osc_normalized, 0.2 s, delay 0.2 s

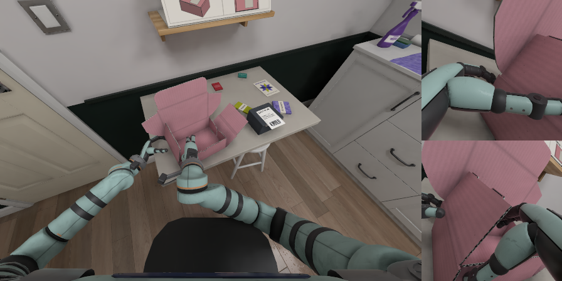R 416 94 844, 42 30 -86, 91 -18 38, 81, tips 13 -9 102, 18 89 104, 4 89 105. L 470 186 805, 34 -90 -27, -94 -33 -9, 72, tips 69 17 83, 26 -69 104, 3 -66 105. Base. Head 0 47. Camera 158 2 1314, 55 0 -84, 0 -100 0

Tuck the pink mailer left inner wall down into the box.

[-0.013, 0.037, -0.001, -0.008, -0.007, -0.039, -1.00, 0.000, 0.000, 0.000, 0.000, 0.000, 0.000, 0.000, 0.000, 0.000, 0.004, 0.042, -0.005, 0.063, -0.047, -0.133, -0.72, 0.000, 0.000, 0.000, 0.000, 0.000, 0.000, 0.008, -0.022, 0.003, 0.000, 0.000, 0.000, 0.000, 0.000]
